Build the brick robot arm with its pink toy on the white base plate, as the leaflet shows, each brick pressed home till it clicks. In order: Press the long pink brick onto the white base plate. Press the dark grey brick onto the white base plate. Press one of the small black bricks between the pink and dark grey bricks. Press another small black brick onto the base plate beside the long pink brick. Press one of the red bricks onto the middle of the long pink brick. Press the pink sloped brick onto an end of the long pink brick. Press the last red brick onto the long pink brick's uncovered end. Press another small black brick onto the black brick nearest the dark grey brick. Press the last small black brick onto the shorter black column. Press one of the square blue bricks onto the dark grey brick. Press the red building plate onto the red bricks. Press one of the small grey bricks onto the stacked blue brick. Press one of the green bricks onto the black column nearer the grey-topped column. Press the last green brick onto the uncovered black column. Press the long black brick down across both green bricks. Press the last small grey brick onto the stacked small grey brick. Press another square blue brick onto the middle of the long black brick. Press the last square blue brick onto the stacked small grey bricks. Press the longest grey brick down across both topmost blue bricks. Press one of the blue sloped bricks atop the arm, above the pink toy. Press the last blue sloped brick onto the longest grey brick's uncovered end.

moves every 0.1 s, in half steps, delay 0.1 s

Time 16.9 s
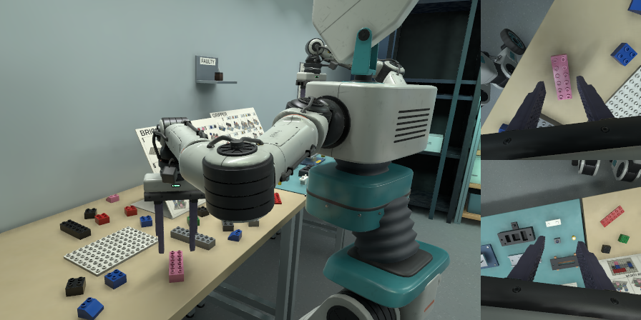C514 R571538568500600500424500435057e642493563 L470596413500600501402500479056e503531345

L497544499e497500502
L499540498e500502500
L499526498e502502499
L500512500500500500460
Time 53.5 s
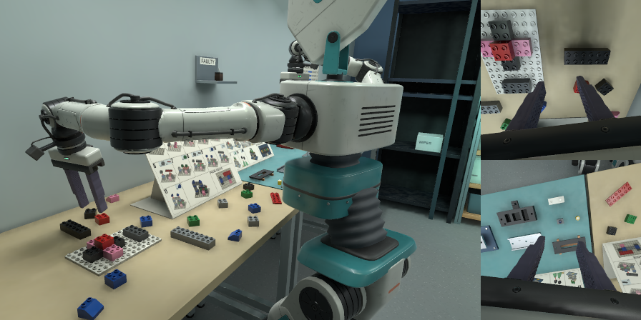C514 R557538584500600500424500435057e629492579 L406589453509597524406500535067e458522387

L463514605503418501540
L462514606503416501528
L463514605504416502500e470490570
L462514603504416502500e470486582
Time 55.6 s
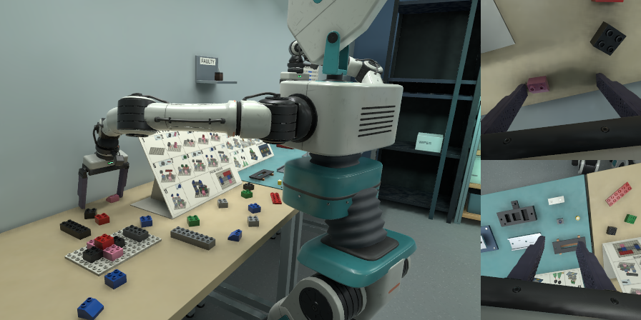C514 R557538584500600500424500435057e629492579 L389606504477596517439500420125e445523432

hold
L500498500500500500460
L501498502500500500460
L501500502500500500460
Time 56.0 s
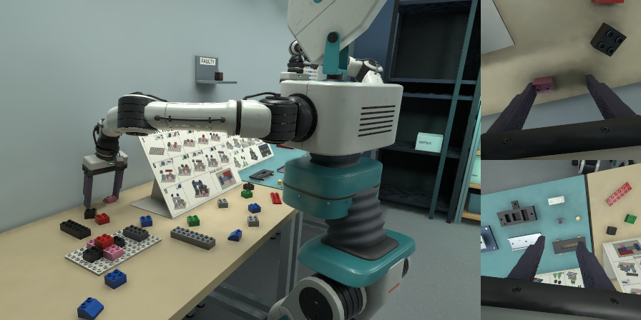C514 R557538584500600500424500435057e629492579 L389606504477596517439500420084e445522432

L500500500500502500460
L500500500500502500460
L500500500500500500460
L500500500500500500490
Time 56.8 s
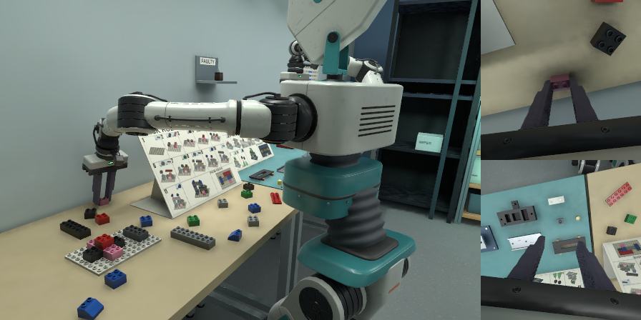C514 R557538584500600500424500435057e629492579 L389604504477596518439500421030e445522431

L514440458
L527438425500496500500
L537454395502496499500
L543474379501494497500
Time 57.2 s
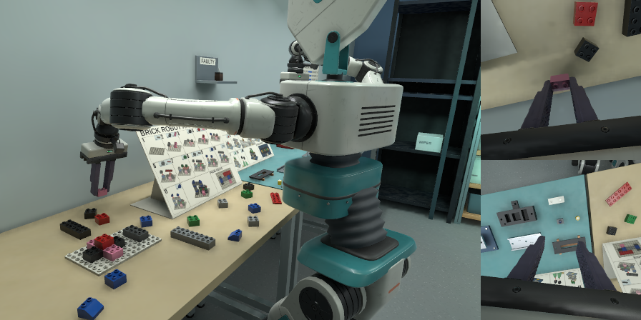C514 R557538584500600500424500435057e629492579 L393593492475595518441499420030e446518420

L545488374
L546496373499494498500
L548502372499494498500
L546502373499494498500
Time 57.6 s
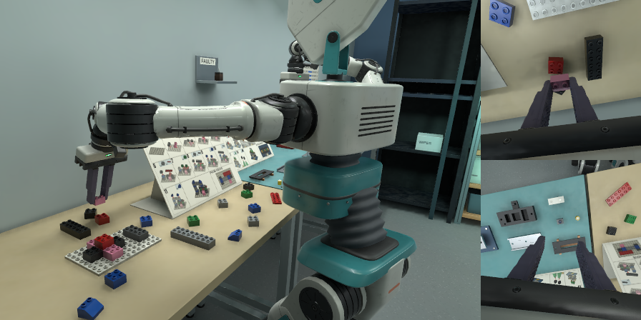C514 R557538584500600500424500435057e629492579 L404590462475595517445500417030e459522386

L546504373498494497500e583536409
L544506377e586540419
L539512399499498498500e577530438
L529518421
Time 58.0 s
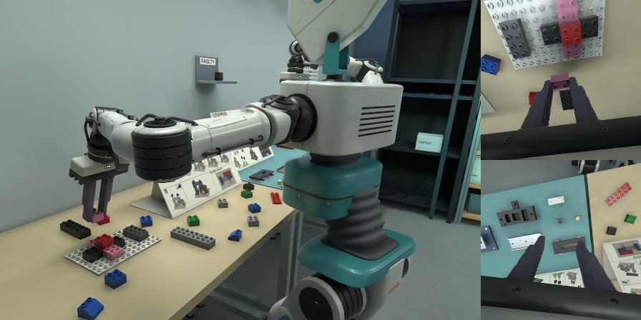C514 R557538584500600500424500435057e629492579 L413591437475595516447500415030e478529368

L515528456
L506534482
L500522496
L499508498500498500500
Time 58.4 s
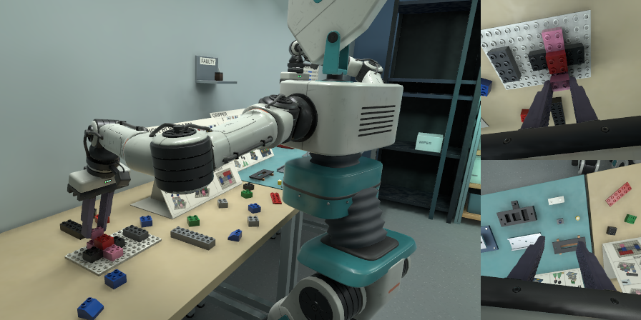C514 R557538584500600500424500435057e629492579 L415597431475596515447500415030e482530365

hold
hold
L506504499500498500500
L510508496
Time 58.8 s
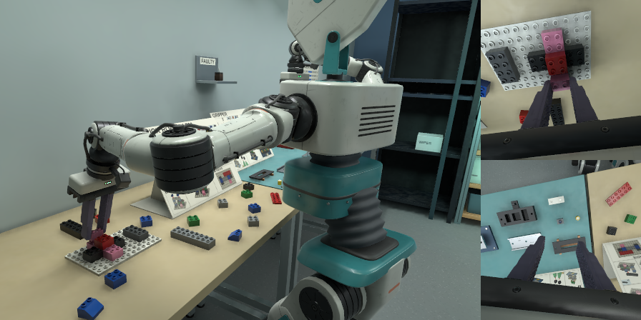C514 R557538584500600500424500435057e629492579 L415597431475596515448500415030e482530365

L507508496500498500500
L503506498
L501504497
L498502497
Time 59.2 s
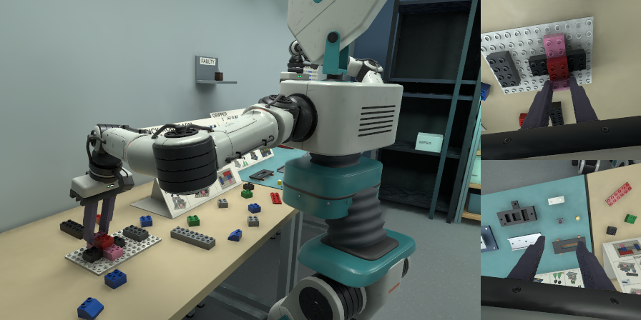C514 R557538584500600500424500435057e629492579 L416599430475596515449500414030e483530364

L500502500
L503504505
L502510503
L500516500
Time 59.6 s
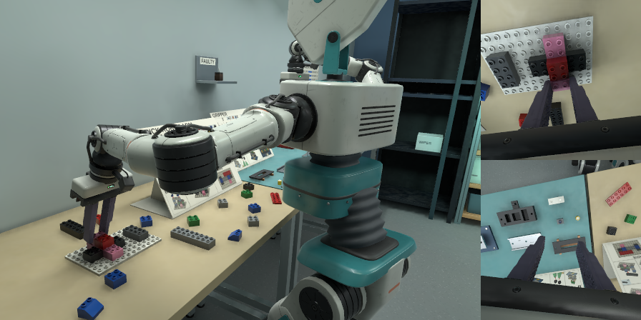C514 R557538584500600500424500435057e629492579 L416599430474596515449500414030e483530364

L501522497
L501524497
L501524497
hold
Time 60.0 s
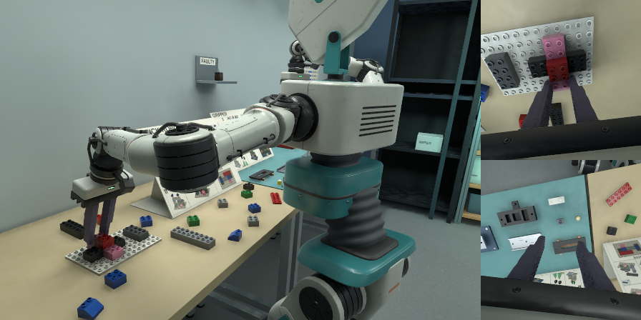C514 R558538584500600500424500435057e629492579 L416600430474595515449500414030e483529364

hold
L499512498
L500504500500500500515e503506498
L500502500500500500513e503506498
Le502502499
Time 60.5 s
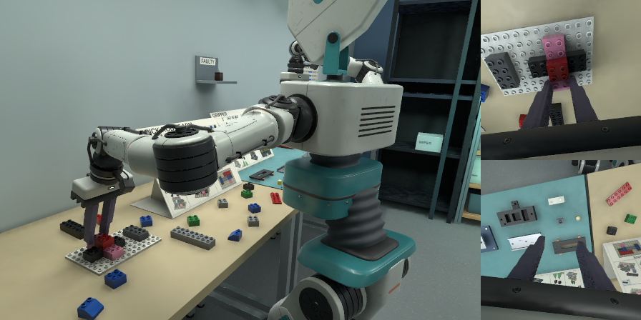C514 R557538584500600500424500435057e629493579 L416600430474595515449500414030e483530364

hold
L500502500
hold
L500496500
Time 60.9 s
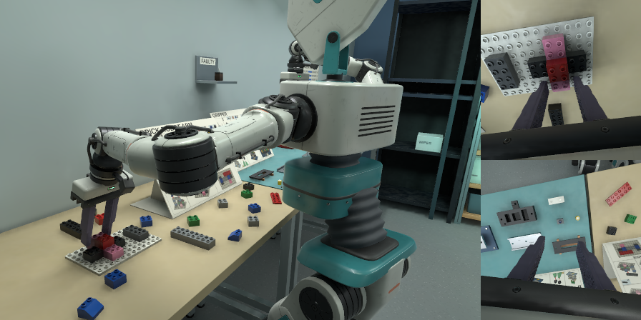C514 R557538584500600500424500435057e629492579 L416600430474595515449500414045e483530364

L500480500
L499464506500500500513
L491456524498504497500
L484458547495510491500
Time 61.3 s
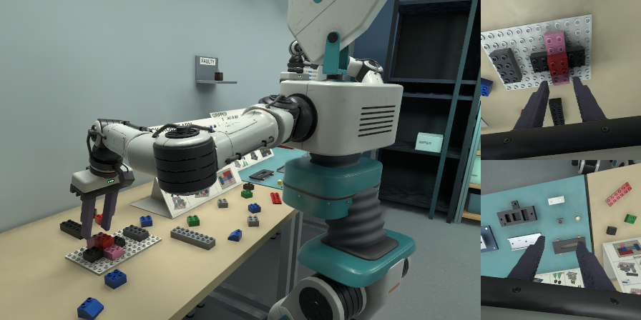C514 R557538584500600500424500435057e629492579 L416595431475596515449500414043e483530364

L475472574491516485500
L470484596486520481500
L464496606484520482500
L466504605484520482500
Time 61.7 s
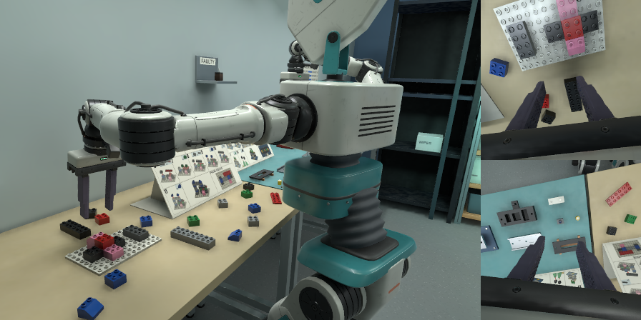C514 R557538584500600500424500435057e629492579 L409589451490599508437500422056e460522385

L471514593486518485500e431472625
L473522578488516488500e452478612
L479526550494510494500
L490528525499504498500
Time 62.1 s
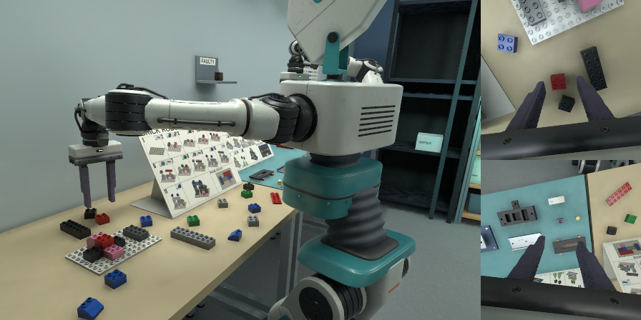C514 R557538584500600500424500435057e629492579 L404592467500600500429500430056e450518405

L497518507
L499506503
hold
hold
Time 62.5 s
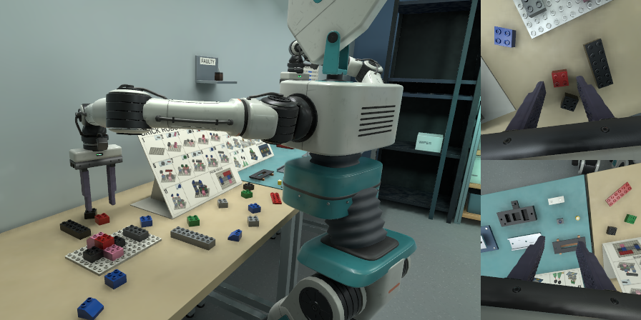C514 R557538584500600500424500435057e629492579 L403596469500600500428500430056e448518410

L500520500500502500500
L500538500
L501546502
L501540502
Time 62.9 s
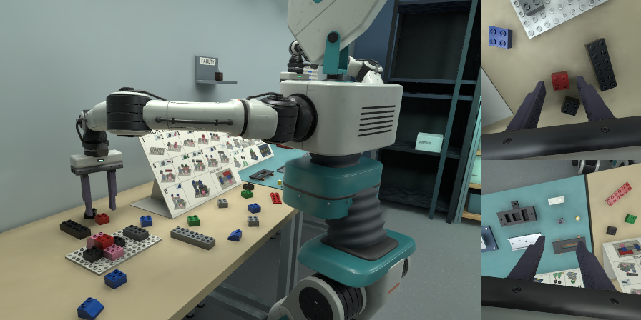C514 R557538584500600500424500435057e629492579 L403601469500600500428500431056e448519410

L500526500
L499514498500500500460
L500504500500500500460
L500500500500500500460
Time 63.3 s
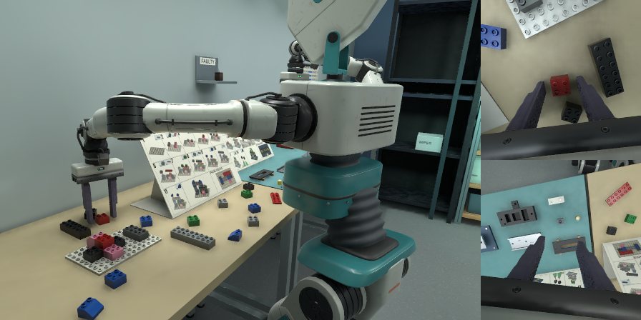C514 R557538584500600500424500435057e629492579 L403606469500600500428500431056e448521411

L500500500
L500500500500500500461
hold
L500496500
L501480497
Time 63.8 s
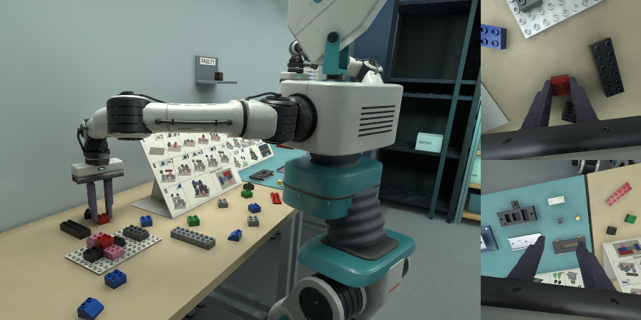C514 R557538584500600500424500435057e629492579 L403606469500600500427500431030e448521411

L505458492500498500500
L517442471500494500500
L532436445500490500500
L546450418500486500500
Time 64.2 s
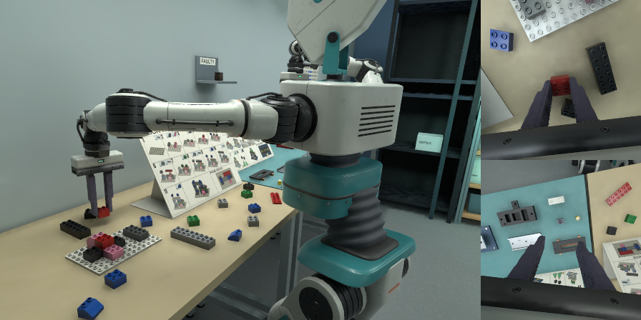C514 R557538584500600500424500435057e629492579 L406596465500600500430500429030e451519402

L559470401499482498500
L563486393499482498500
L564496390499482498500
L562502391498482497500e580534413
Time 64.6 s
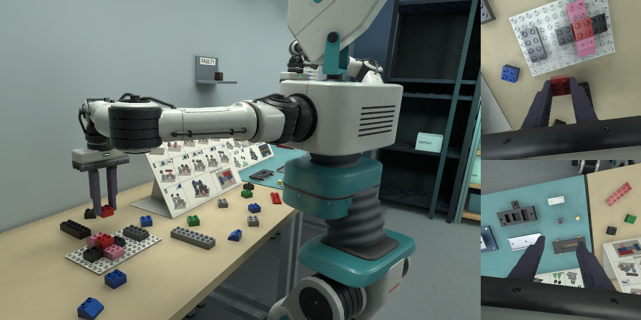C514 R557538584500600500424500435057e629492579 L418590444499600501439500421030e464523379

L559506398498484497500e582538424
L548512419499490498500
L538518439499494498500
L520526467
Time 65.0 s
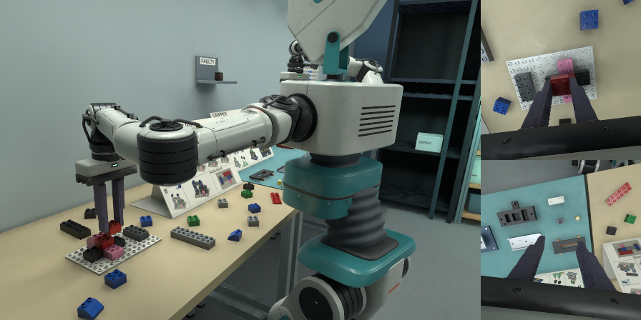C514 R557538584500600500424500435057e629492579 L430592424499600500447500415030e480530366

L504532488
L501522497
L500508500
hold
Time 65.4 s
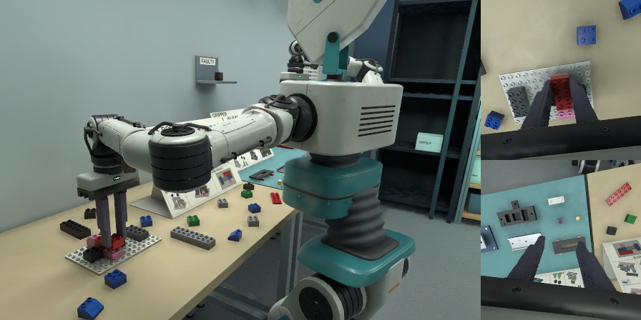C514 R557538584500600500424500435057e629492579 L431597421500600500448500415030e481530365

hold
L496504500500498500500
L492508502
L493510504500498500500
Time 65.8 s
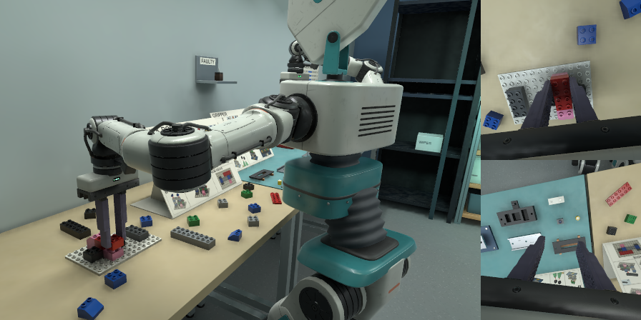C514 R557538584500600500424500435057e629492579 L431597421500600500449500414030e481530365

L497508502
L499504503
L502502503
L500504500
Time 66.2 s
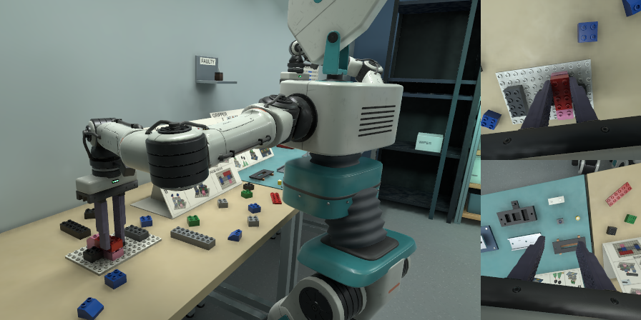C514 R557538584500600500424500435057e629492579 L430599422500600500449500414030e480529366

L497504495
L498508497
L500516500
L500522500
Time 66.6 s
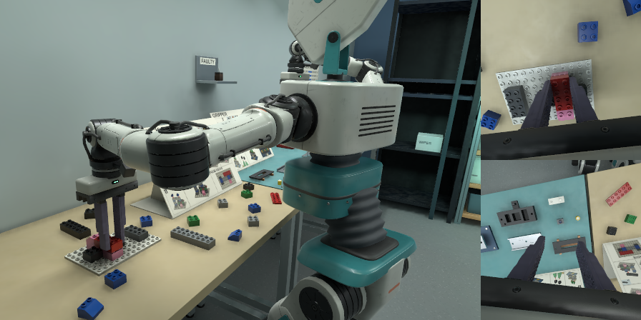C514 R558538584500600500424500435057e629492579 L430599422500600500449500414030e480529366

L500522500
L502524499
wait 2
L500512500
L500504500500500500514e503506498
